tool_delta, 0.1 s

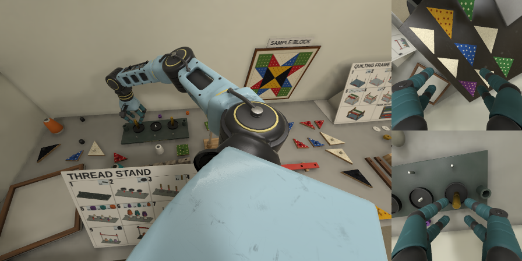R -292 561 509, 0 100 0, -100 0 2, 27, tips 19 -22 131, 19 22 131, -19 22 131, -19 -22 131. L -481 318 -189, 0 100 0, -55 0 -83, 80, tips 18 48 131, 19 -48 131, -19 -49 131, -19 48 131. Base. Head -64 52. Camera 631, 0 79 61, 100 0 0

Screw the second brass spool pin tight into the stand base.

R501508500500500447500i500499500m500500500r500500500 L500500500500500500501t500500500i500500500m500500500r500500500 B500500500
